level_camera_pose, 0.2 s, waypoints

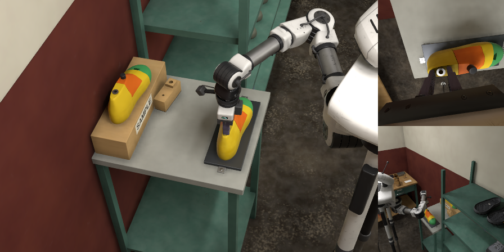R 52 1270 1130, -1 100 3, 18 -3 98, 29. Base. Camera 1402, -4 74 67, 100 5 0
R513817532499600503518497598029 B500500500

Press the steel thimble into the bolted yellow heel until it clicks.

R513818532499600503518497598035
